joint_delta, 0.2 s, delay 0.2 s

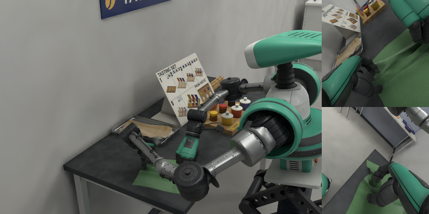R joints 84 11 -89 102 77 -55 -5, 346 181 854, 1 -1 -100, -7 100 -1, 37, tips 15 17 124, 24 69 126, 6 69 126, -10 40 66, -21 39 59. L joints 61 52 -49 88 98 -78 -61, 524 211 856, 2 0 -100, -6 100 0, 31, tips 15 -24 124, 24 -69 126, 6 -70 125, -10 -40 66, -21 -39 60. Torso joints 212. Base. Camera -141 1237 1676, 46 -78 -42, -87 -49 -3

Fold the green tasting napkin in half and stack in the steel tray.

R499497499497498502500490t501506500i500497500m500497500r500499499l500500499 L500499500500499501501489t500492499i499507499m500506499r500500499l501500499 B500500500
